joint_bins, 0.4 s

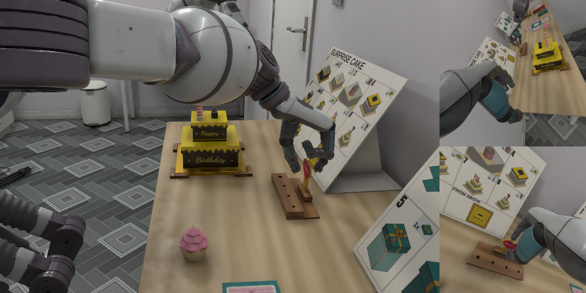R joints -26 122 56 114 57 -60 78, 787 -295 865, 6 -1 -100, 98 -18 7, 15, tips 21 33 153, 23 83 155, 9 54 93. L joints 99 49 -31 104 94 -95 -21, 716 240 1004, 0 0 -100, -37 93 0, 68, tips 22 -14 153, 30 -102 155, 6 -102 154. Torso joints 272. Base. Camera 487 -1012 1239, 14 91 -40, 99 -15 0

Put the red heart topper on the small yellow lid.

128 128 128 128 128 128 128 15 128 132 128 129 123 129 128 128 128 128 128 128 128 128 128 128 147 128 128 128 128 128 128 128 128 128 128 128 128 128
